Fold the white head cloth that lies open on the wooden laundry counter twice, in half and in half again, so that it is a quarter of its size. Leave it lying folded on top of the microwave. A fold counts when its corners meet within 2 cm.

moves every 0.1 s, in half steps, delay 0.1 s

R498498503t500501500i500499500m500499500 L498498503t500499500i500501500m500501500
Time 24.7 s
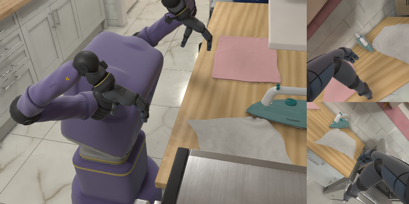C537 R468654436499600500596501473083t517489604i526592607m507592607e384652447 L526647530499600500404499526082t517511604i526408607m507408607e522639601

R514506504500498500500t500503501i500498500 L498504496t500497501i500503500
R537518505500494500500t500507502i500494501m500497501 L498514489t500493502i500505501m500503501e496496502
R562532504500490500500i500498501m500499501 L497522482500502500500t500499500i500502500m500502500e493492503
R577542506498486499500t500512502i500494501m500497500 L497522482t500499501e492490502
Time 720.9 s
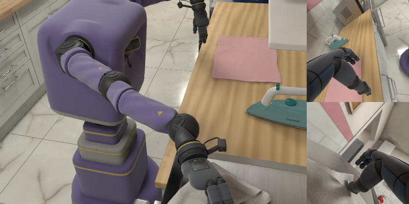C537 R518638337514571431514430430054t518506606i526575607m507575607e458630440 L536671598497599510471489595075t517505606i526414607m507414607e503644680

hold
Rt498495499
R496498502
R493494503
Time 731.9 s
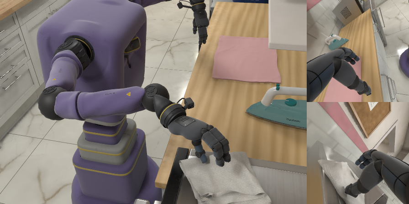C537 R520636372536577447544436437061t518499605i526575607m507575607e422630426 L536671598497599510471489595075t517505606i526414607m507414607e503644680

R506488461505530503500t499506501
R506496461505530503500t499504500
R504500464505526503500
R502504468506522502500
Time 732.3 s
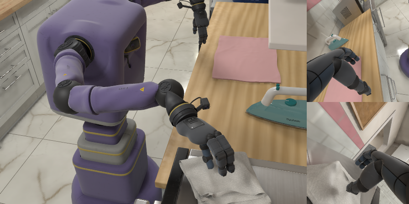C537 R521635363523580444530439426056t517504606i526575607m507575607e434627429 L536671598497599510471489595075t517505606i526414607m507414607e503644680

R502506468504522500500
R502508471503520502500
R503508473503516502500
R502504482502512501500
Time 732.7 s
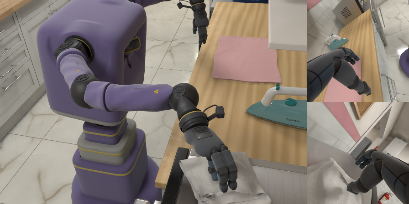C537 R522637356513582444519443420055t517505606i526575607m507575607e445626433 L536671598497599510471489595075t517505606i526414607m507414607e503644680

hold
hold
R496498502
hold
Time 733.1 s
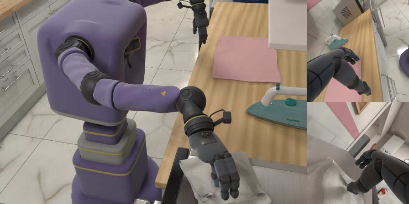C537 R522637354511582444516443419055t517505606i526575607m507575607e447626434 L536671598497599510471489595075t517505606i526414607m507414607e503644680

hold
hold
R495496504
hold
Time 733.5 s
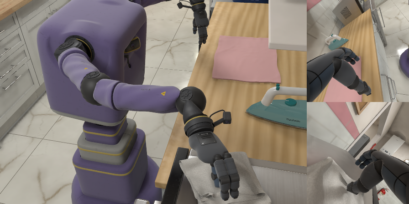C537 R522637354511582444516443419055t517505606i526575607m507575607e447626434 L536671598497599510471489595075t517505606i526414607m507414607e503644680

hold
hold
R494500501501498498500
R490500501
R488500497
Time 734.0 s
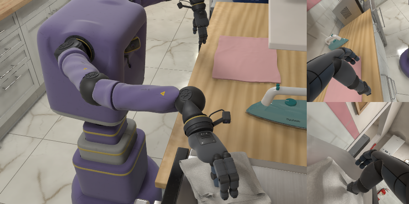C537 R522638354511582444516443419055t517505606i526575607m507575607e446626434 L536671598497599510471489595075t517505606i526414607m507414607e503644680

R488498492
R488498490
R489498488
R489498491
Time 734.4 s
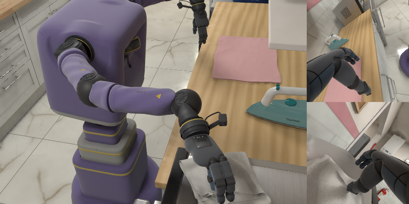C537 R520638352512582445516443419055t517505606i526575607m507575607e445626433 L536671598497599510471489595075t517505606i526414607m507414607e503644680

R488500492
R488500492
R490500494
R492500495
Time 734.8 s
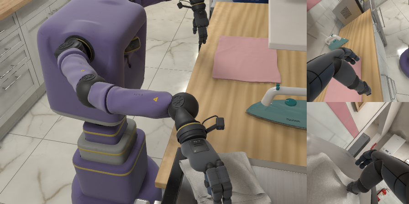C537 R518639350512582445516443419055t517505606i526575607m507575607e444627433 L536671598497599510471489595075t517505606i526414607m507414607e503644680

R490500496
hold
hold
R499498502
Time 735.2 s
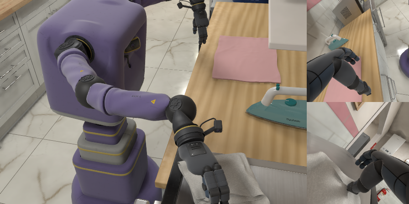C537 R517639349512582445516443419055t517505606i526575607m507575607e444627432 L536671598497599510471489595075t517505606i526414607m507414607e503644680

hold
hold
hold
R494500501502500501500
R493504500
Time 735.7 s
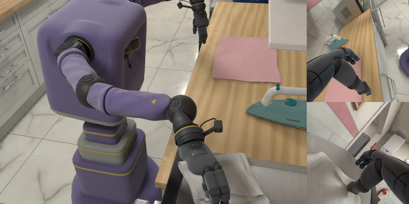C537 R517639349512582445516443419055t517505606i526575607m507575607e444627432 L536671598497599510471489595075t517505606i526414607m507414607e503644680

R492508497
R494510498t500499500
hold
R497508498t500496500
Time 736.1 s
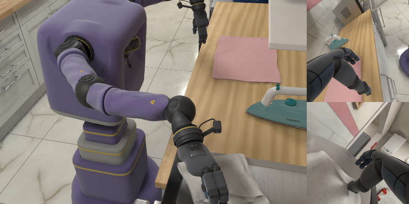C537 R516640349512583445517444419052t517508606i526575607m507575607e443627432 L536671598497599510471489595075t517505606i526414607m507414607e503644680

hold
R497508498t499494500
R497510498
Rt499493500
Rt499492500
Rt499491500
Rt499490500
hold
Rt499489500
Rt499488499
hold
Rt499487498
Rt499486498
R498498499t499486498
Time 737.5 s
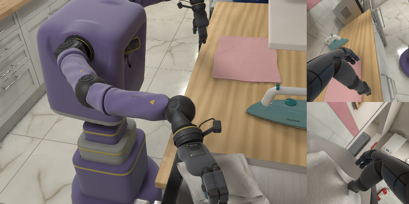C537 R516640349512583446517444419052t517508606i526575607m507575607e444628432 L536671598497599510471489595075t517505606i526414607m507414607e503644680

R499496494497502501500t499486498
R501492498t499488498
R504484505497500501500
R515476521t500495499
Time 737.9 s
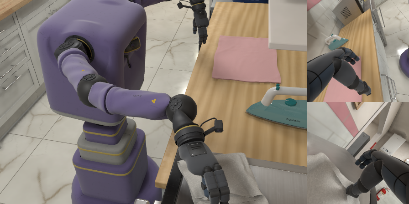C537 R517638348511583445516444419064t516496604i526575607m507575607e445627433 L536671598497599510471489595075t517505606i526414607m507414607e503644680

R530476543497496501500t501503501
R541482559500494500500t501509502
R545492567500492500500t501510502
R547498568500490500500t500507501
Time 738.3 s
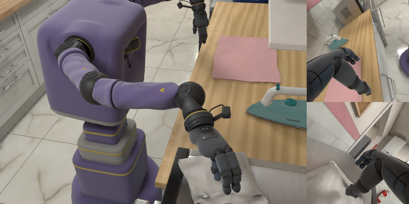C537 R525635357513582445519443420060t516499605i526575607m507575607e447626434 L536671598497599510471489595075t517505606i526414607m507414607e503644680

R542504560500490500500t500504500
R533504549500492500500
R522506536e516496508
R513504520
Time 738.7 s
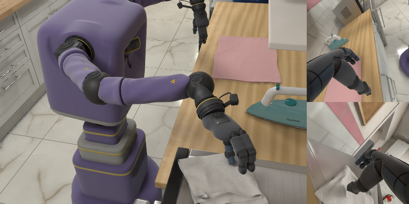C537 R534636370516582445524443421055t517505606i526575607m507575607e449626435 L536671598497599510471489595075t517505606i526414607m507414607e503644680

R504500509
hold
hold
hold
hold
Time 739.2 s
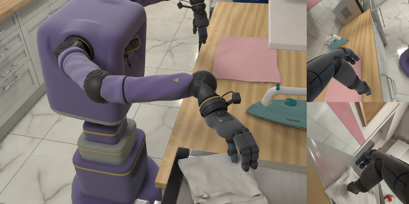C537 R535637371516582446524443421055t517505606i526575607m507575607e450625435 L536671598497599510471489595075t517505606i526414607m507414607e503644680

hold
R496496500
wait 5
R498504503
R500512504
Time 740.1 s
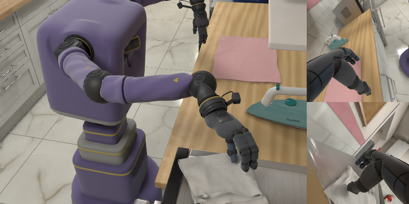C537 R535637370516582446524443421055t517505606i526575607m507575607e449626435 L536671598497599510471489595075t517505606i526414607m507414607e503644680

R500516504501498498500
R498510503
R496504502
R497504501
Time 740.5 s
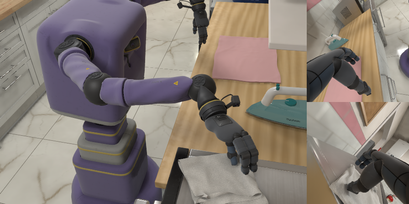C537 R535639371517583446524444421054t516506606i526575607m507575607e449627435 L536671598497599510471489595075t517505606i526414607m507414607e503644680

R497504501
Rt500497500
R497504498t501497500
Rt501496500
hold
Rt501495500
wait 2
R494506501497498501500t501494500
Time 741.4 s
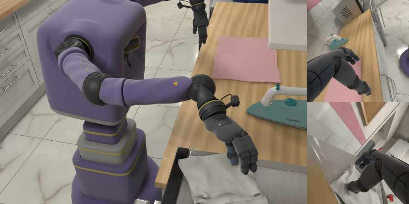C537 R535640371517583446524444421053t517507606i526575607m507575607e449627435 L536671598497599510471489595075t517505606i526414607m507414607e503644680

R490504501497494501500
R485504502499490502500
R482504505499486502500t499492499
R483504508499486502500
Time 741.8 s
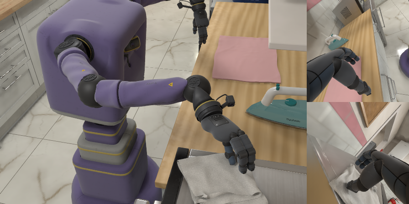C537 R534640372520582447529443423052t519507606i526575607m507575607e445627433 L536671598497599510471489595075t517505606i526414607m507414607e503644680

R482504510500486500500t498491499
R482502510500486500500
R482502510499488502500t497491499
R484504511499488502500
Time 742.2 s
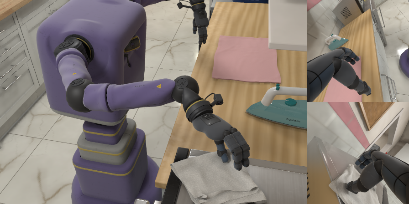C537 R531640374525582449537443426054t518506606i526575607m507575607e437628430 L536671598497599510471489595075t517505606i526414607m507414607e503644680

R484504511500486500500
R484504511500486500500t498492499
R485504512500486500500
R491504511499490502500
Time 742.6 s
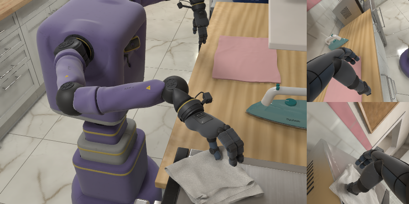C537 R528640377530582452544443430055t516505605i526575607m507575607e431629428 L536671598497599510471489595075t517505606i526414607m507414607e503644680

hold
R497504501500498500500
hold
Rt500494500
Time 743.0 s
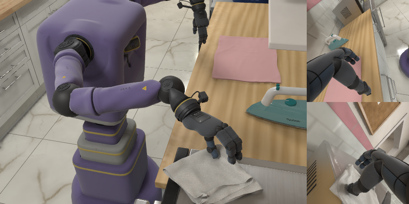C537 R527640378532582453546443432056t515504605i526575607m507575607e428630427 L536671598497599510471489595075t517505606i526414607m507414607e503644680

R496504502t501495500
R497504508
R498504511t501495499
R497504512
R498504511t502495499
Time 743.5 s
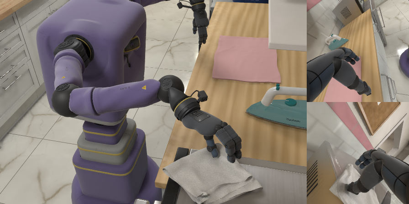C537 R527640379532582453547443432055t516505605i526575607m507575607e428630427 L536671598497599510471489595075t517505606i526414607m507414607e503644680

hold
R499502502t502496500
hold
Rt501497500
hold
Rt501498500
R498490503
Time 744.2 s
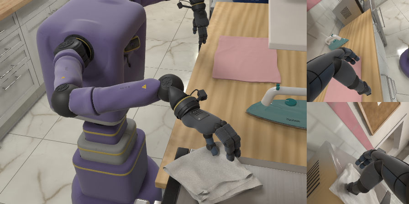C537 R527640380532583453547444432054t517505605i526575607m507575607e428630427 L536671598497599510471489595075t517505606i526414607m507414607e503644680

R498474511498504499500
R499466523497512498500t500499500
R500466538493522496500t499501501
R499474549489530495500
